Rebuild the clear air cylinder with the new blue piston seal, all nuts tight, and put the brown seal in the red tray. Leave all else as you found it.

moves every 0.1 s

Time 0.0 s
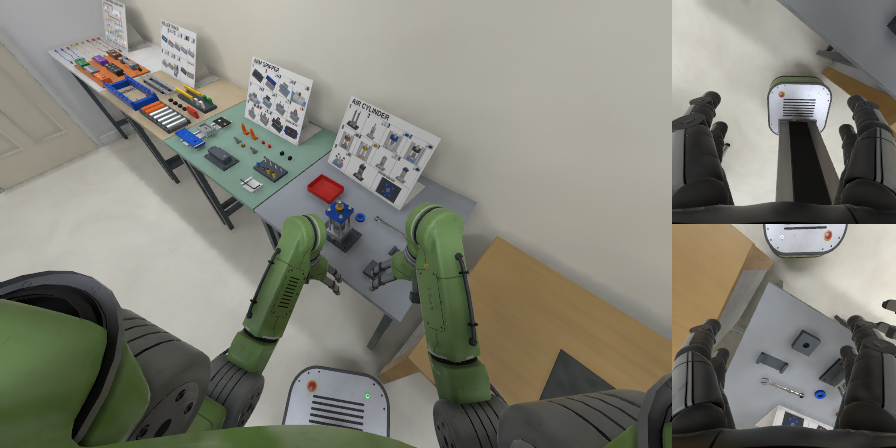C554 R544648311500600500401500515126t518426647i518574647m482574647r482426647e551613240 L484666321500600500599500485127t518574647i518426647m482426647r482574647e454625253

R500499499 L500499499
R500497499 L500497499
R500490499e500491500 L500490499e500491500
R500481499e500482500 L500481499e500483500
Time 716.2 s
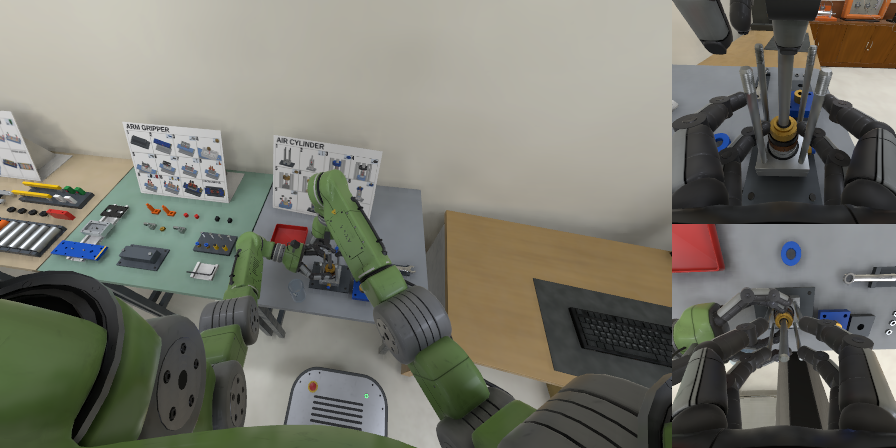C554 R498659345500600500599500485030t518477646i518523647m482523647r482477646e532604276 L496681341595526485485500401074t518545647i518455647m482478649r482522649e448628282

hold
R501500499t500505500i500495500m500495500r500504500
hold
Rt500505500i500495500m500494500r500504500
Rt500505500i500494500m500494500r500504500
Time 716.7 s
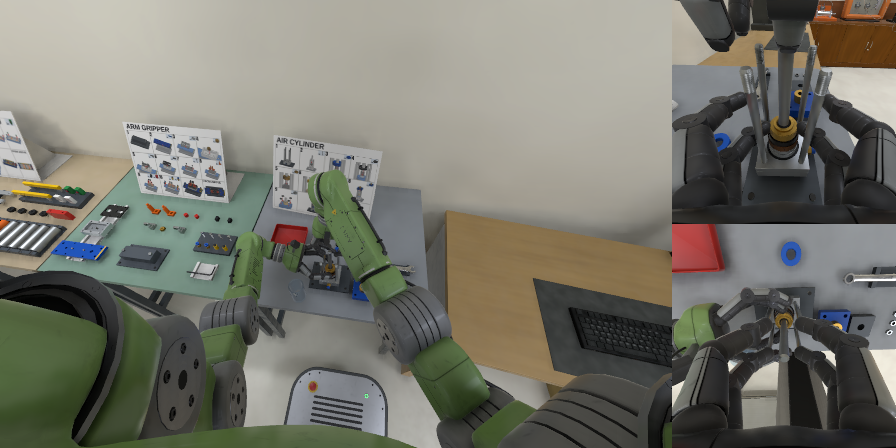C554 R498659345500600500599500485021t518482646i518519647m482519647r482481646e532604276 L496681341595526485485500401074t518545647i518455647m482478649r482522649e448628282

Rt500505500i500495500m500494500r500504500
Rt500505500i500494500m500494500r500504500
Rt500505500i500494500m500494500r500504500
Rt500505500i500494500m500494500r500504500
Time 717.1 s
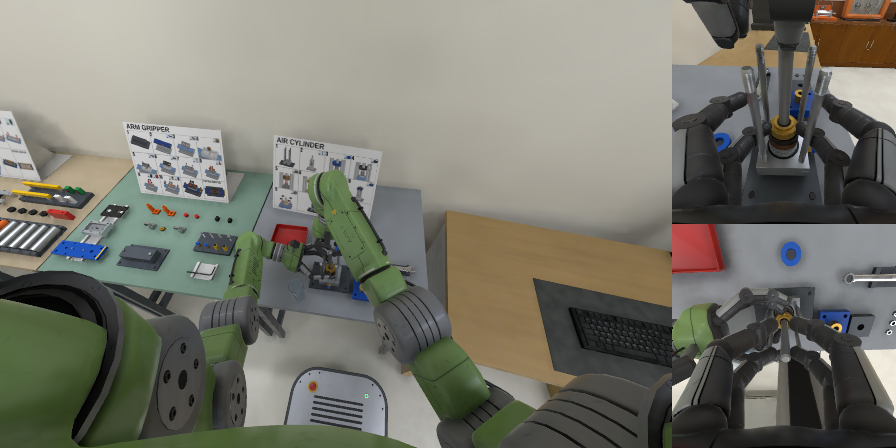C554 R498659345500600500599500484010t518487646i518513647m482514647r482484646e532604276 L495681341595526485485500401074t518545647i518455647m482480648r482521649e448628283

Rt500505500i500494500m500499499r500504500
Rt500505500i500494500r500505500 Lm500513497
Rt500505500i500495500r500499500 Lr500487497
Rt500503499i500494497m500490497r500506498
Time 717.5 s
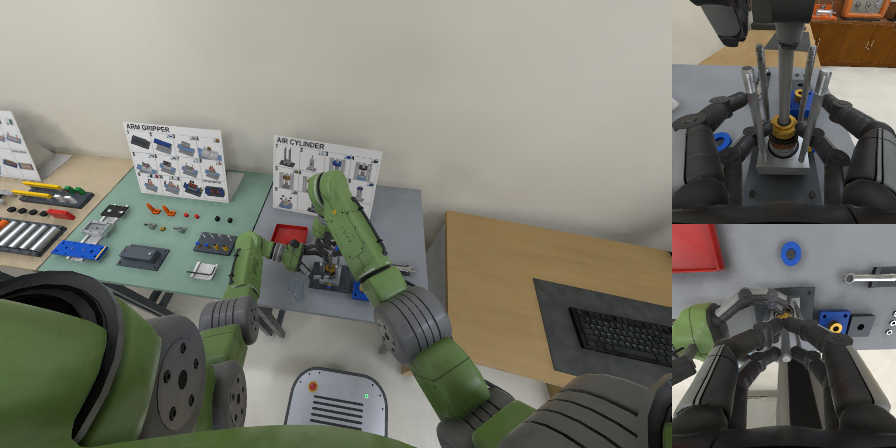C554 R498659345500600500599500485000t518493647i518507647m482514647r482488647e532604276 L495680341595526485485500401074t518545647i518455647m482481648r482519648e448628283

Rt500513492i500479487m500473488r500521489 Lm500513497
Rt500524483i500464473m500459474r500537476 Lr500486497
Rt500531476i500458463m500451461r500545464
Ri500461466
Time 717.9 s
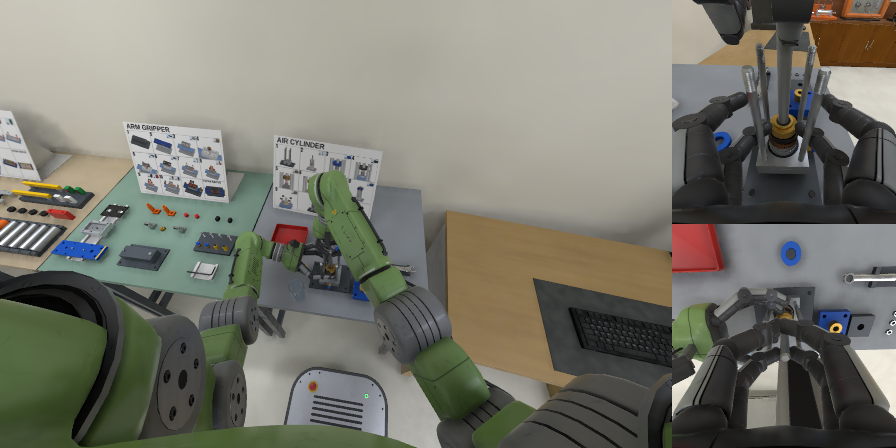C554 R498659345500600500599500485000t518493646i518501643m482511647r482490645e532604276 L495680341595526485485500401074t518545647i518455647m482480648r482520649e448628283

Ri500463469m500452461
Rt501531478i500465473m500457464r500538469 Lm500517496
Rt502537475i500461470m500453461r500537471
Rt502538474
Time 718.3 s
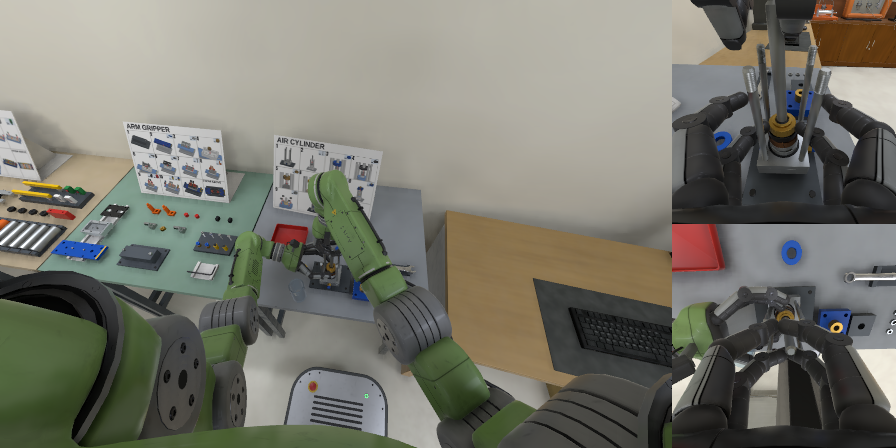C554 R498659345500600500599500484000t517488647i518501642m482510647r482496642e532604276 L495680341595526486486500401074t518545647i518455647m482476650r482521649e448628283

hold
hold
R502500500500504500500
R503500500500510500500
R504500500500515500500
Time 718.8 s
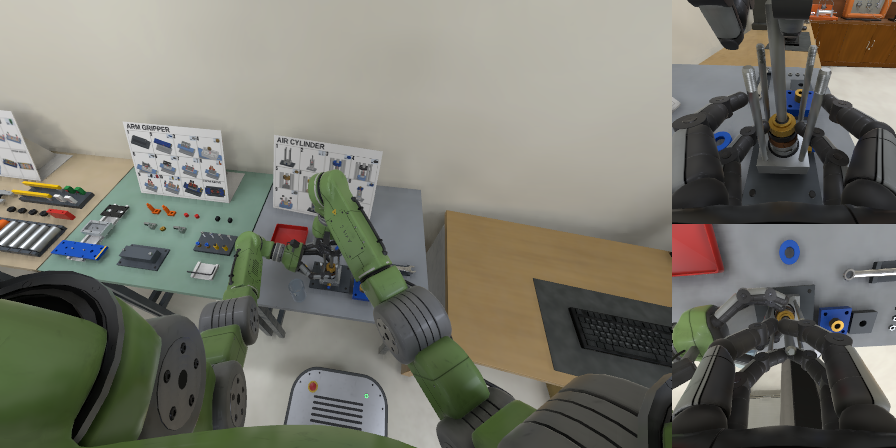C554 R498659345500600500598500478000t518488647i518501642m482510647r482496642e532604276 L495680341595526486485500401074t518545647i518455647m482476650r482521650e448628283

R505500499500518500500
R505499498501521500500
R505499498501524500500
R505499497500526500500 Lr500484496
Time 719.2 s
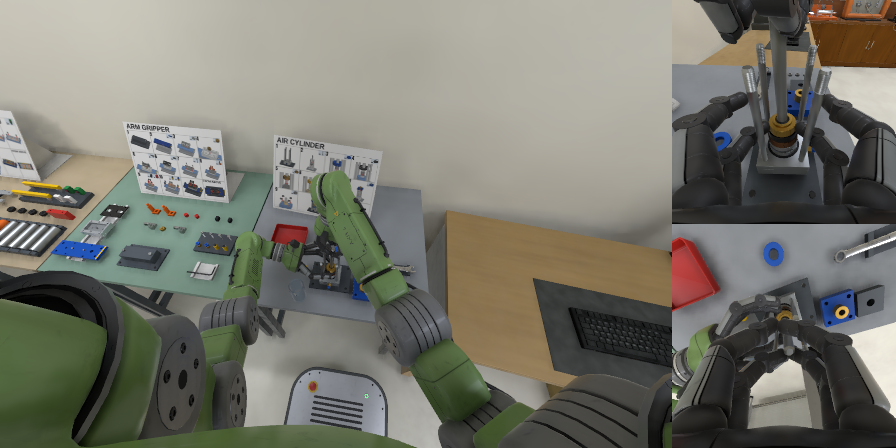C554 R499659344500600500587500451000t518488647i518501642m482510647r482496642e533606275 L495680341595526486485500401074t518545647i518455647m482476650r482521650e448628282

R505500497500528500500 L503500498
R505500496500530500500
R504500495500531500500 Lr500484496
R504500495500531500500
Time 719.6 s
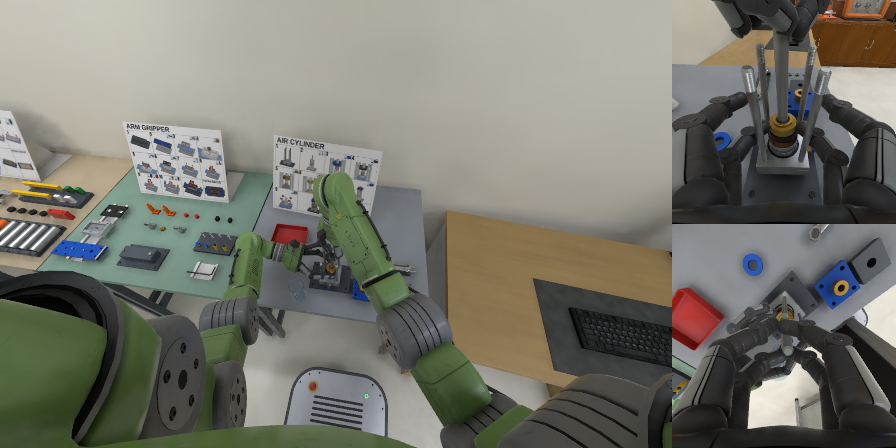C554 R501659343500600500559500420000t519488647i518501642m482510647r482496642e534609274 L495680341595526486485500401074t518545647i518455647m482477650r482521650e448628282

R503500495500528500500 Lr500484497
R503499497500517500500
hold
hold
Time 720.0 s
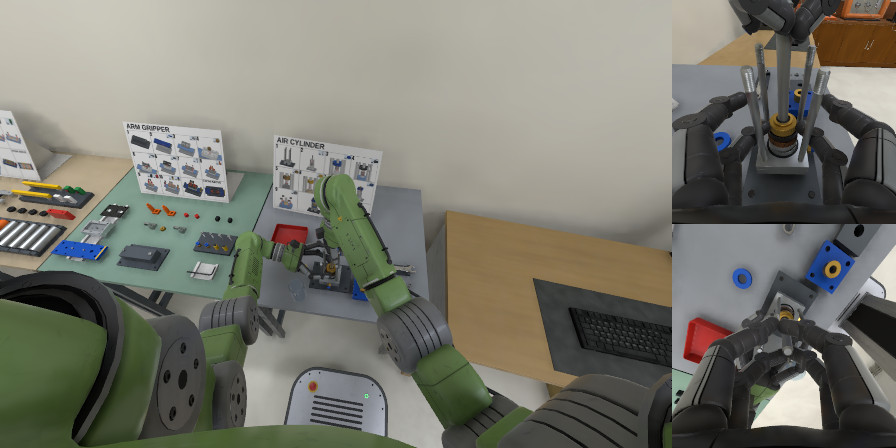C554 R501659342500600500536500407000t519488647i518501642m482510647r482496642e534611273 L495680341595526485485500401074t518545647i518455647m482477650r482522651e448628283

R501500499500500500500
Lr500484497
hold
Rt499535478i500464473m500456466r500533476
Rt499527486i500474485m500465478r500524487 Lm500517496
Rt499498502i500505506m500495499r500494506
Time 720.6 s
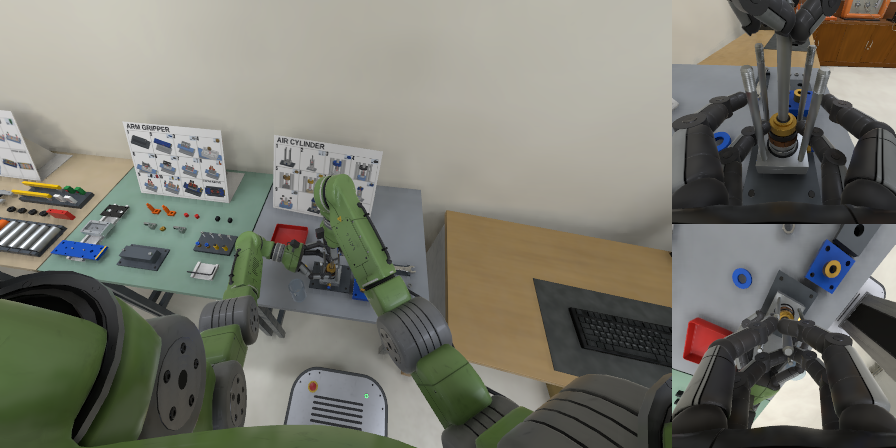C554 R501659342500600500536500407000t519488648i518501642m482510647r482496642e534611273 L495681341595526485485500401074t518545647i518455647m482477650r482522652e448628283

Rt499460505i500548511m500539506r500460511 Lm500516497r500484497
Rt500445501i500567507m500553502r500439507
Rt500452497i500563499m500558497r500440500
Rt500473494i500537493m500536493r500461494
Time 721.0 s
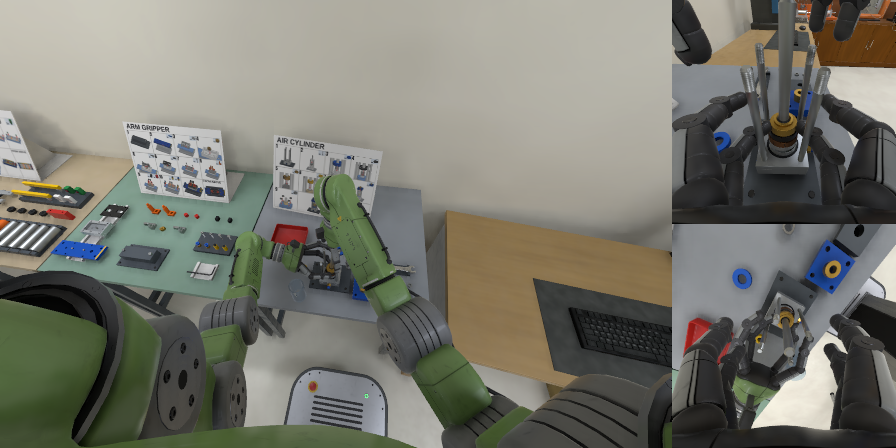C554 R501659342500600500536500407103t518438651i518557652m482556652r482445652e534611273 L495681341595526485485500401074t518545647i518455647m482479650r482521652e448628282

Rt500488496m500518495
hold
Rt500496499
Rt500498499
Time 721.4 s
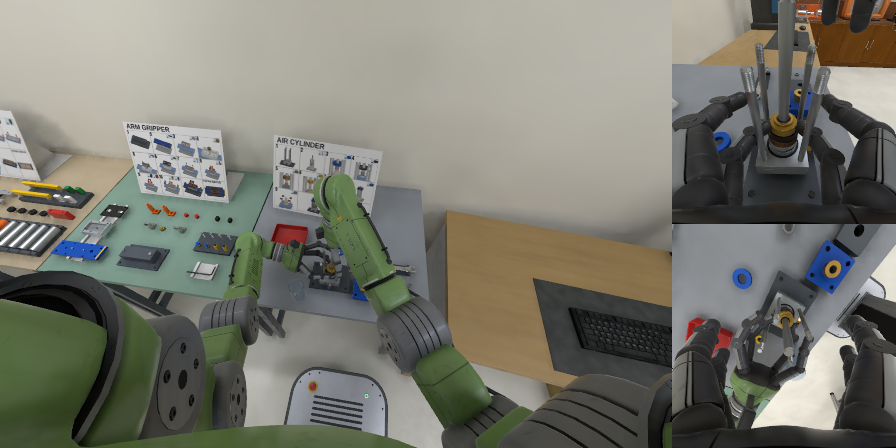C554 R501659342500600500536500407126t518425647i518573647m482573647r482427647e534611273 L495681341595526485485500401074t518545647i518455647m482479650r482521652e448628282

Ri500501500 Lm500493500r500506500
Rt500501500 Lm500488499r500511499
Lr500510498
Lm500490499r500509498
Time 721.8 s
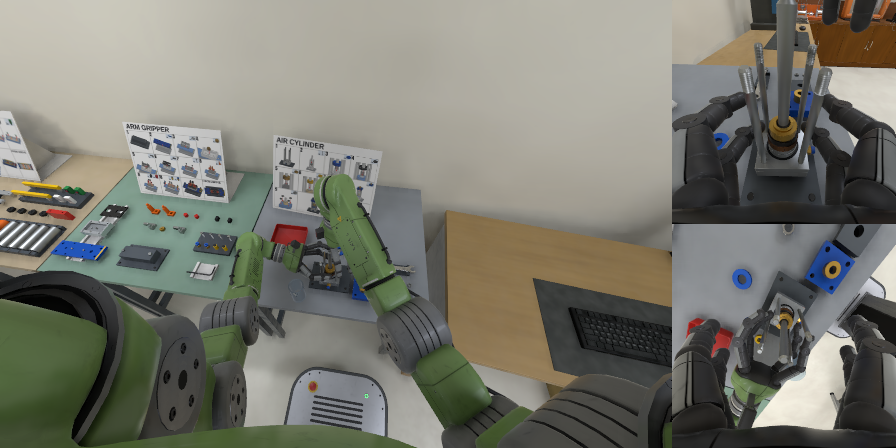C554 R501659342500600500536500407126t518426647i518574647m482573647r482427647e534611273 L496681341595526485485499401074t518545647i518455647m482469649r482530651e448628282

Lm500498498r500503497
Lm500501498
Lr500499497
Lm500501499
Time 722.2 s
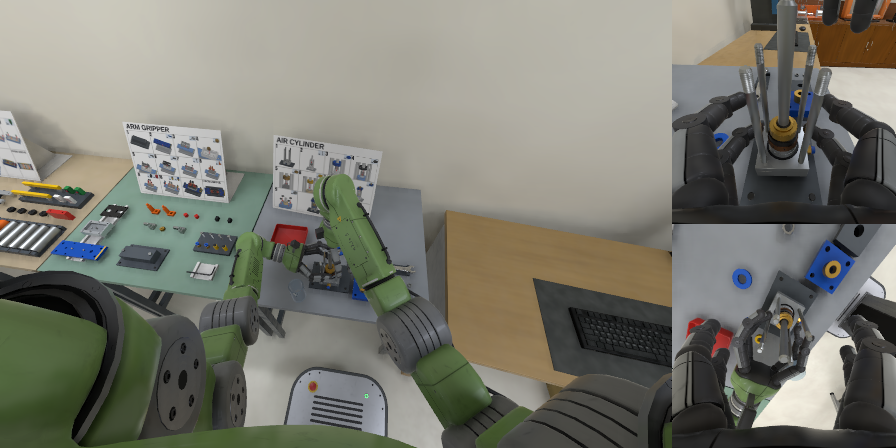C554 R501659342500600500536500407126t518426647i518574647m482573647r482427647e534611273 L496681341595526485485500401074t518545647i518455647m482469648r482531648e448628282

hold
hold
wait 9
Rt500506500i500494500m500495500r500505500 L502499499
Rt500511500i500489500m500489500r500511500 L504499499
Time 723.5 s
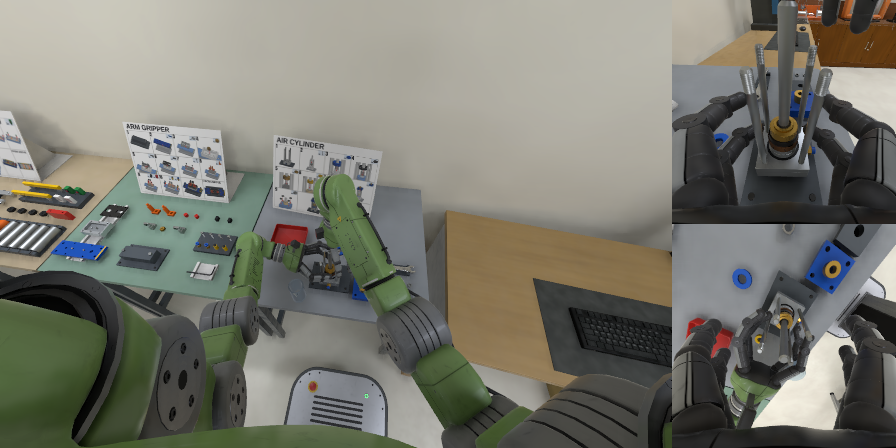C554 R501659342500600500536500407126t518427647i518573647m482572647r482428647e534611273 L496681341595526485485500401074t518545647i518455647m482469647r482531647e448628282

Rt500511500i500489500m500489500r500511500
Rt500509499i500490499m500490499r500510499
Rt500507499i500490499m500490499r500510499
Rt500506500i500489500m500490500r500510500
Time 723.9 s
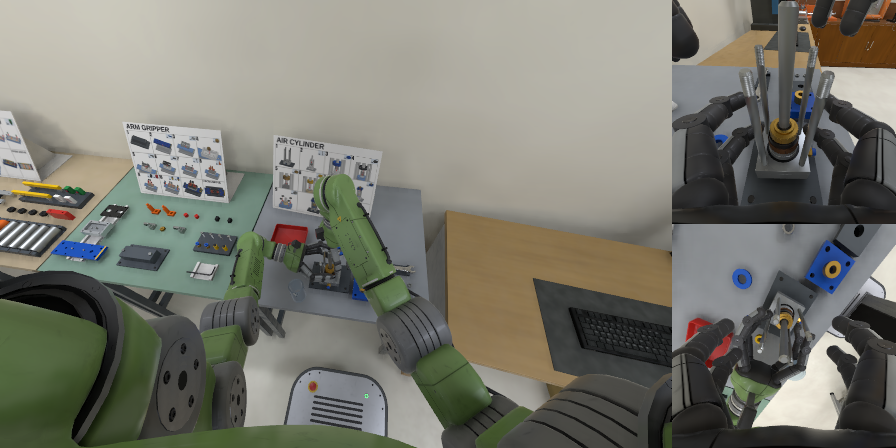C554 R501659342500600500536500407101t518441646i518558647m482558647r482442647e534611273 L496681341595526485485500401074t518545647i518455647m482469647r482531647e448628282

R501499499500498500500t500506500i500488500m500489500r500512500
R501499499500496500500t500507500i500488500m500488500r500512500
R500499500500491500500t500508500i500488500m500489500r500511500
R499499501500487500500t500508500i500488500m500488500r500512500
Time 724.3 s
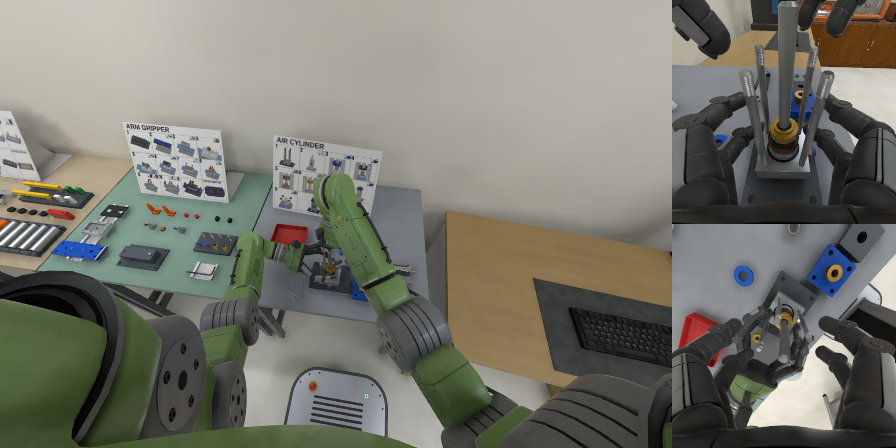C554 R501659342500600500545500411076t518450646i518542647m482543647r482457647e534610273 L496681341595526485485500401074t518545647i518455647m482469647r482531647e448628282

R499499501500484500500t500508500i500488500m500488500r500512500
R499499501500482500500t500508500i500488500m500488500r500512500
R499499501500481501500t500509500i500488500m500488500r500512500
R499499501501481501500t500511500i500488500m500488500r500512500e499493502
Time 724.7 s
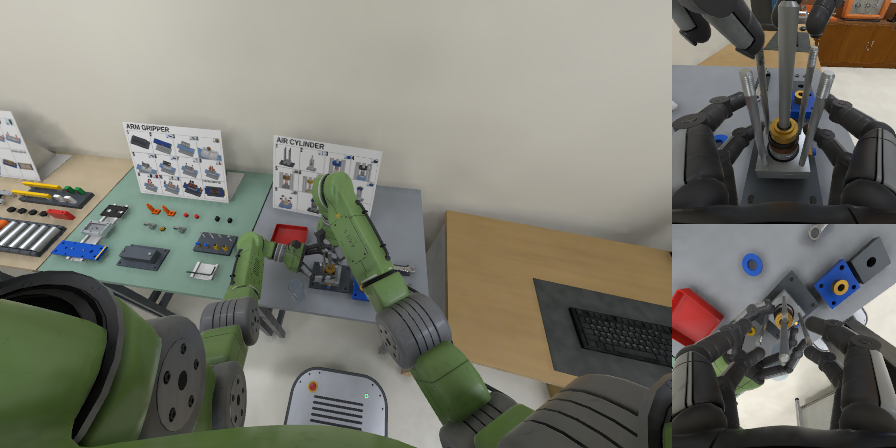C554 R500659343500600500566500425051t518461646i518528647m482529647r482471647e533609274 L496681341595526485485500401074t518545647i518455647m482469647r482531647e448629282

R499500501501483500500t500512500i500489500m500489500r500511500 Le500501500
R499500500500485500500t500512500i500495500m500494500r500505500
R500500499500491500500t500512500i500496500m500496500r500504500
Rt500501500i500496499m500496499r500504499
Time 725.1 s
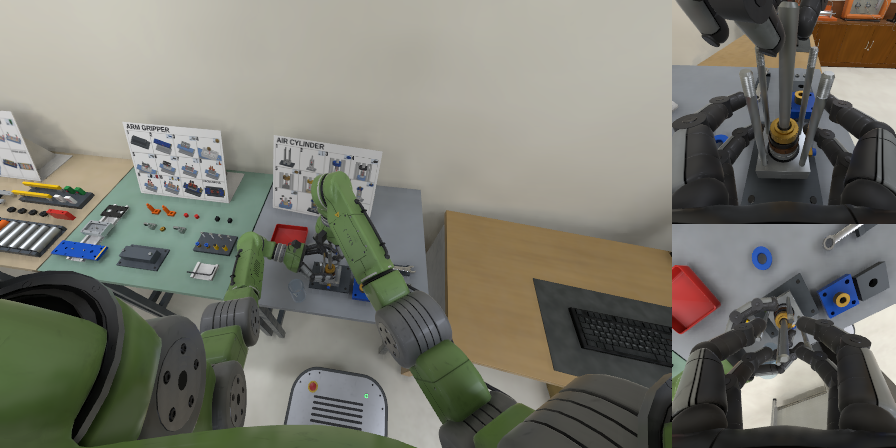C554 R500660344500600500578500438028t518476647i518520647m482521647r482479647e533607275 L496681341595526485485500401074t518545647i518455647m482469647r482531647e449629282

R501499499t500506498i500486496m500486496r500514496
Rt500504500i500499500m500499500r500501500
Rt500507499i500494498m500494498r500506498
Rt500512496i500487494m500487494r500514494 Lm500508500r500492500
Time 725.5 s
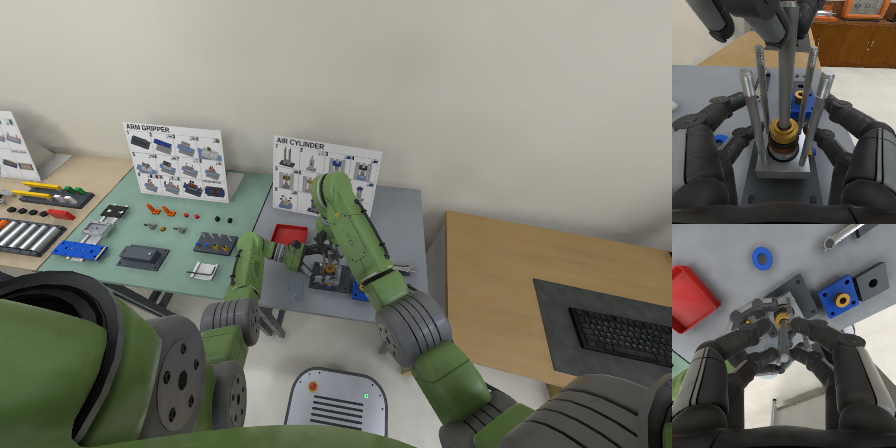C554 R500660344500600500578500437016t518481646i518513645m482514645r482486645e533607275 L496681341595526485485500401074t518545647i518455647m482469647r482531647e448629282

Rt500501501i500505501m500505501r500495501
Ri500509503 Lm500508500r500492500
Rm500509503r500490503
Rr500495502 Lr500496500
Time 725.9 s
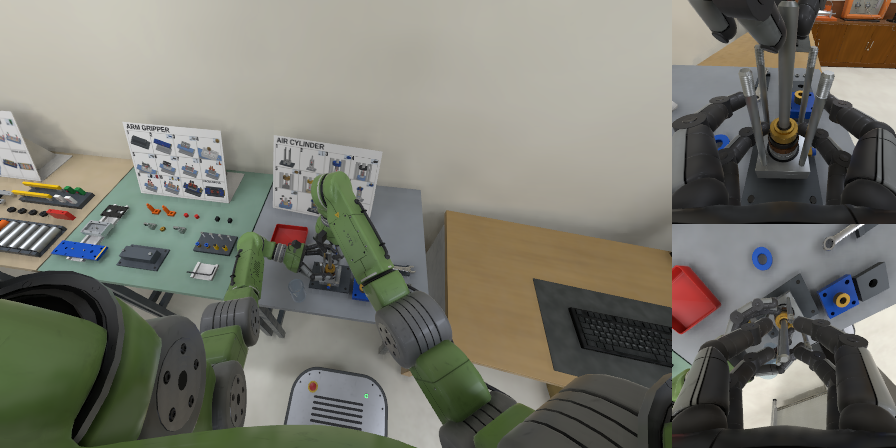C554 R500659344500600500578500437021t518481647i518518646m482520647r482480647e533607275 L496681341595526485485500401074t518545647i518455647m482477647r482524647e449629282

Rt500499500m500501500r500499500 Lm500504499r500494499
Lm500505498r500492498
Lm500507498r500491497
Lm500509497r500490497
Lm500510497r500490497
Lm500511497r500489497
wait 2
Rt500505500i500495500m500496500r500504500
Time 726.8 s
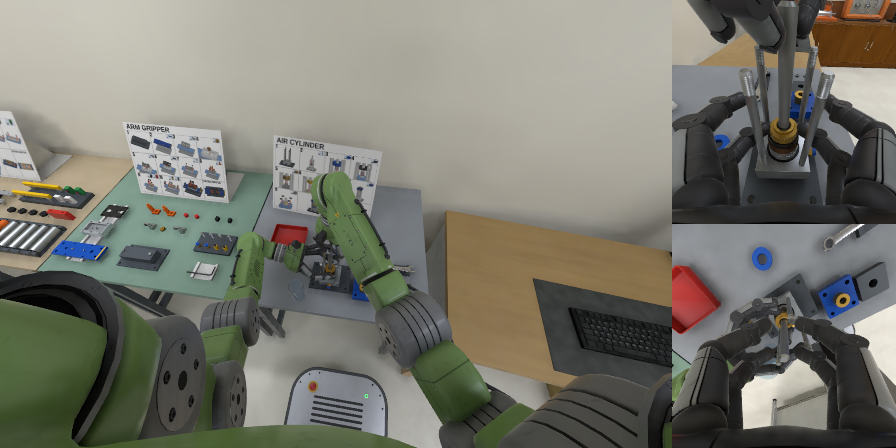C554 R500660344500600500578500437022t518481647i518519647m482520646r482480646e533607275 L496681341595526485485500401074t518545647i518455647m482478647r482522647e448629282

hold
Rt500505500i500495500m500496500r500504500
Rt500504500i500495500m500496500r500505500
Rm500496500
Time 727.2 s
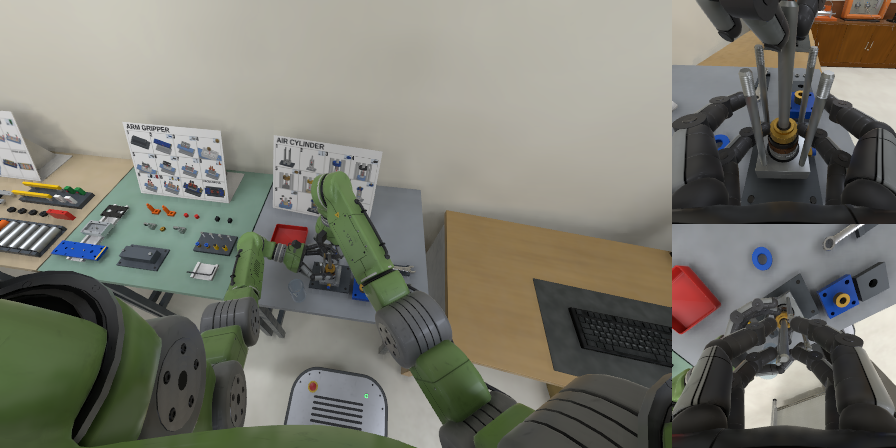C554 R500660344500600500578500437012t518486647i518514647m482516646r482484646e533607275 L496681341595526485485500401074t518545647i518455647m482478647r482522647e448629282

Rt500503499i500495499m500496499r500504499
Rt500510496i500486494m500487495r500513495
Rt500515492i500479489m500479489r500522489
Rt500514493i500481490m500479489r500522489
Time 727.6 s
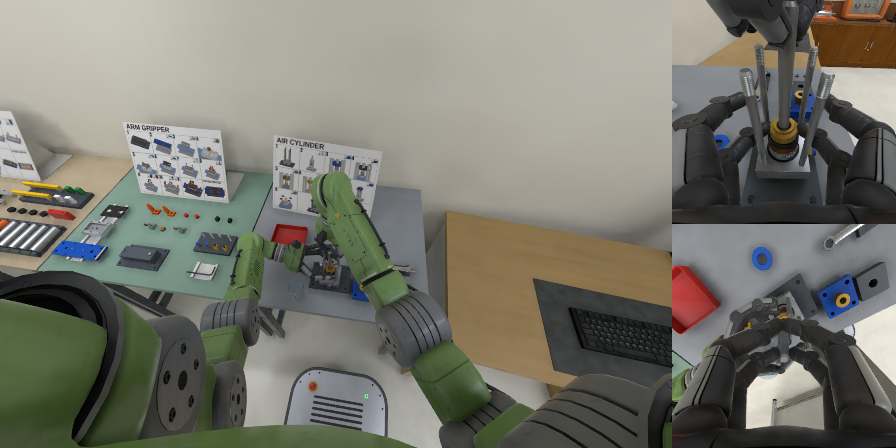C554 R500660344500600500578500437000t518493644i518505644m482511645r482488646e533607275 L496681341595526485485500401074t518545647i518455647m482478647r482522647e448629282

Rt500495502i500507503m500500501r500500501
R501499498500505500500i500507503m500501502
R502499497500514500500
R504500495500527500500t500498501
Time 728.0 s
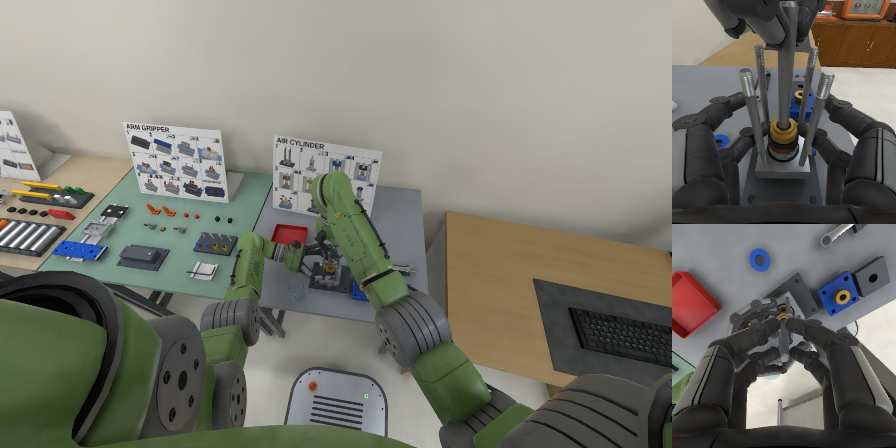C554 R500659344500600500575500434004t518490646i518509646m482513647r482487647e533608275 L496681341595526485485500401074t518545647i518455647m482478647r482522647e448629282

R505500494500539500500m500498500
R505500493500546500500r500502500
R503500492500548500500
R502499491500548500500m500498499r500503499
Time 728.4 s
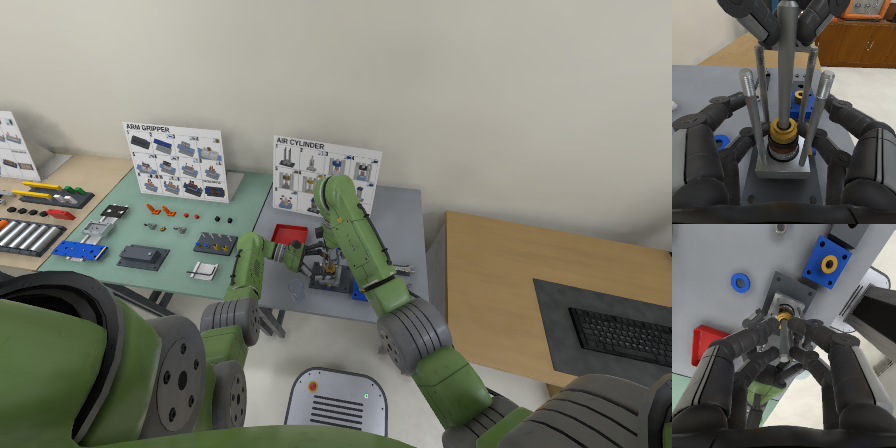C554 R501660341500600500519500402007t518488646i518511646m482513648r482487648e534612273 L496681341595526485485500401074t518545647i518455647m482478647r482522647e448629282

R501499491500548500500
R499500492500549500500
R498500492500549500500m500498499r500504499
R498499493499538500500
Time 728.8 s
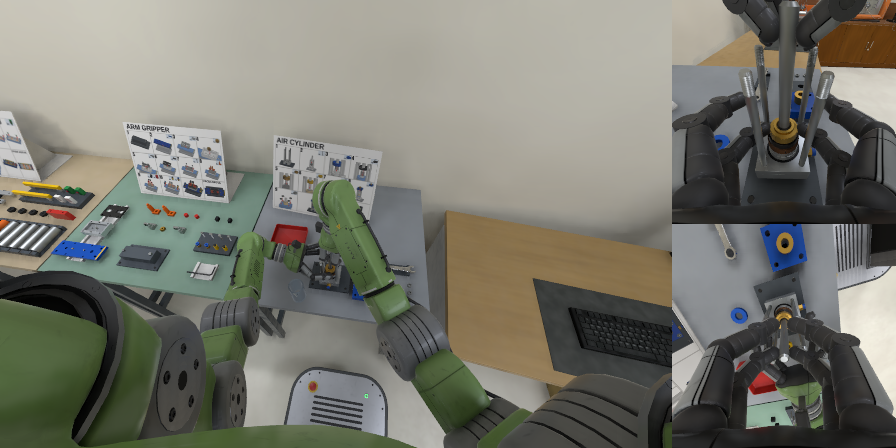C554 R501660339500600500460500409007t518488646i518511646m482513647r482487647e534616271 L496681341595526485485500401074t518545647i518455647m482478647r482522647e448629282

R499499496499519500500
Rm500497498r500504498
hold
hold
Rt500494500i500506500m500503499r500498498
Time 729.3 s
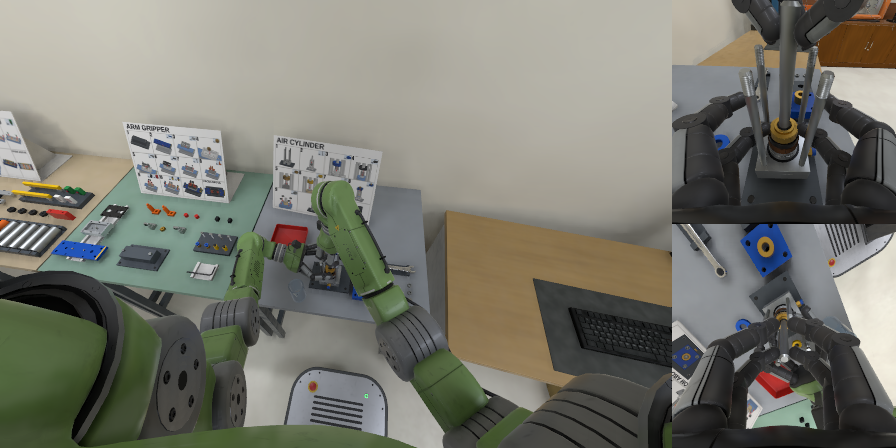C554 R500660337500600499438500422007t518488646i518511646m482513647r482488647e534616271 L496681341595526485485500401074t518545647i518455647m482478647r482522647e448629282

Rt500492500i500509500m500507499r500494498
Rm500508499r500493498
Rt500496500m500506500r500494500
Rm500502501r500496501
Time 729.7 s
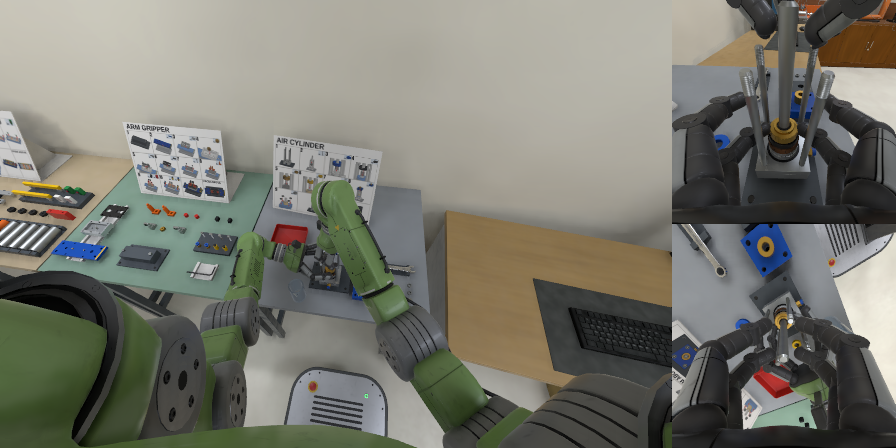C554 R500659338500600499438500422022t518481646i518519646m482519645r482482645e534616271 L496681341595526485485500401074t518545647i518455647m482478647r482522647e448629282

Rr500498502
Rm500500501
hold
hold
Lm500493500r500507500
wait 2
